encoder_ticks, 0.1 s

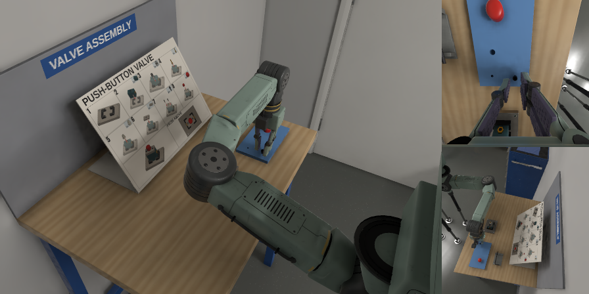R joints -3 104 85 96 76 93 -3, 588 -375 908, 1 0 -100, -100 2 -1, 20. Torso joints 616. Base. Camera 340 411 1628, 33 -67 -67, -88 -47 3
2010,3232,3017,3141,2911,3108,2015,20,616,0,0,2048

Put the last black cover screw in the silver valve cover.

2008,3224,3022,3141,2912,3104,2018,20,616,0,0,2048
